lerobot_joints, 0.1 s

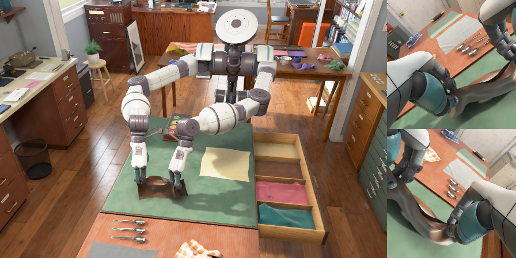R joints 116 45 -77 68 72 -59 17, 986 -366 897, 0 -1 -100, 99 12 0, 0, tips 19 51 152, 25 70 154, 6 68 154. L joints 120 -4 -83 46 55 -66 50, 992 -205 899, 1 0 -100, -100 10 -1, 0, tips 23 -51 151, 32 -70 154, 7 -71 154. Torso joints 326. Base. Camera 1984 13 1849, -83 -12 -55, -14 99 0
{"right_j1.pos": 116.2, "right_j2.pos": 45.4, "right_j3.pos": -77.2, "right_j4.pos": 67.8, "right_j5.pos": 71.5, "right_j6.pos": -58.9, "right_j7.pos": 17.2, "right_grip.pos": 0, "right_thumb_x.pos": 19.3, "right_thumb_y.pos": 51.3, "right_thumb_z.pos": 151.6, "right_index_x.pos": 24.9, "right_index_y.pos": 69.9, "right_index_z.pos": 153.9, "right_middle_x.pos": 5.8, "right_middle_y.pos": 68.2, "right_middle_z.pos": 153.7, "left_j1.pos": 120.5, "left_j2.pos": -4.2, "left_j3.pos": -83.3, "left_j4.pos": 46.0, "left_j5.pos": 54.9, "left_j6.pos": -66.5, "left_j7.pos": 49.6, "left_grip.pos": 0, "left_thumb_x.pos": 23.4, "left_thumb_y.pos": -50.5, "left_thumb_z.pos": 151.5, "left_index_x.pos": 32.5, "left_index_y.pos": -69.5, "left_index_z.pos": 153.5, "left_middle_x.pos": 6.6, "left_middle_y.pos": -71.0, "left_middle_z.pos": 153.5, "t1.pos": 325.7, "forward.pos": 0.0, "left.pos": 0.0, "turn_left.pos": 0.0}

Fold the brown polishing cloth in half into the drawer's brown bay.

{"right_j1.pos": 118.3, "right_j2.pos": 45.4, "right_j3.pos": -78.1, "right_j4.pos": 68.0, "right_j5.pos": 72.3, "right_j6.pos": -59.7, "right_j7.pos": 17.4, "right_grip.pos": 0, "right_thumb_x.pos": 26.2, "right_thumb_y.pos": 84.3, "right_thumb_z.pos": 135.5, "right_index_x.pos": 28.6, "right_index_y.pos": 46.5, "right_index_z.pos": 143.9, "right_middle_x.pos": 7.0, "right_middle_y.pos": 57.7, "right_middle_z.pos": 148.7, "left_j1.pos": 121.7, "left_j2.pos": -3.6, "left_j3.pos": -82.7, "left_j4.pos": 47.3, "left_j5.pos": 55.1, "left_j6.pos": -67.7, "left_j7.pos": 49.7, "left_grip.pos": 0, "left_thumb_x.pos": 25.7, "left_thumb_y.pos": -82.1, "left_thumb_z.pos": 136.3, "left_index_x.pos": 29.3, "left_index_y.pos": -48.8, "left_index_z.pos": 144.2, "left_middle_x.pos": 6.9, "left_middle_y.pos": -60.0, "left_middle_z.pos": 148.5, "t1.pos": 325.0, "forward.pos": 0.0, "left.pos": 0.1, "turn_left.pos": 0.0}
